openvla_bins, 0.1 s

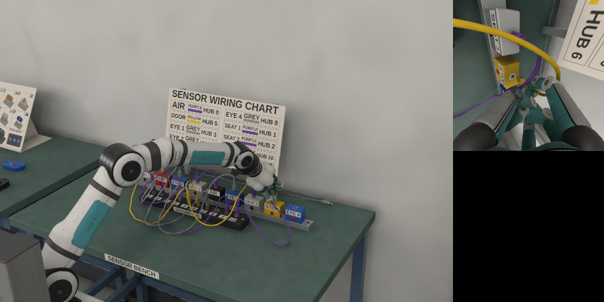R 163 130 1959, 49 47 74, 84 -48 -24, 22, tips 0 23 110, 9 -3 144, -16 -18 81, -4 8 144, -23 -7 146. Base. Camera 1034, -3 -91 -40

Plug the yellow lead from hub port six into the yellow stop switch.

127 129 126 132 127 132 30 128 128 128 128 128 128 128 128 128 128 128 128 128 128 128 128 128 128
